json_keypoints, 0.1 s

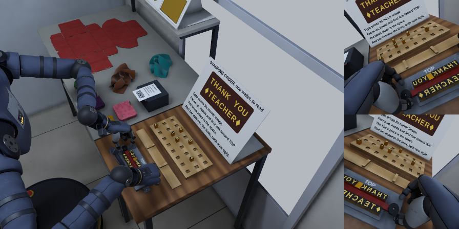R 495 -321 41, -1 24 -97, 99 13 2, 19, tips 10 21 125, 15 67 125, 7 43 74, -10 40 66, -21 39 60. L 469 -146 42, 6 -24 -97, -99 -13 -3, 21, tips 18 -19 125, 16 -66 125, 7 -43 74, -10 -40 66, -22 -39 60. Camera 348 -933 1061, 26 63 -73, 93 -38 0
{"right": {"points": [496.6, -350.7, 157.7, 475.9, -323.9, 40.9, 514.3, -318.7, 41.7], "thumb": [10.5, 21.2, 124.6], "index": [15.1, 66.6, 125.0], "middle": [6.7, 43.4, 74.2], "ring": [-9.5, 39.9, 66.0], "little": [-21.3, 38.6, 59.9]}, "left": {"points": [462.1, -117.5, 158.3, 448.5, -149.0, 41.5, 489.4, -143.5, 42.5], "thumb": [17.9, -18.6, 125.3], "index": [15.5, -66.4, 125.1], "middle": [6.7, -43.4, 74.5], "ring": [-9.8, -39.9, 65.5], "little": [-21.7, -38.6, 59.7]}}

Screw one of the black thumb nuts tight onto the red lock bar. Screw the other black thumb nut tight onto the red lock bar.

{"right": {"points": [495.6, -337.5, 157.4, 480.5, -309.9, 40.8, 508.0, -306.2, 41.4], "thumb": [16.5, 26.2, 123.6], "index": [15.0, 68.6, 125.1], "middle": [6.6, 43.4, 73.4], "little": [-21.1, 38.6, 59.9]}, "left": {"points": [466.3, -104.4, 158.2, 459.7, -134.9, 41.5, 487.2, -131.1, 42.2], "thumb": [14.9, -26.6, 123.3], "index": [14.6, -68.3, 125.6], "middle": [6.6, -43.4, 74.6], "little": [-21.5, -38.6, 59.8]}}
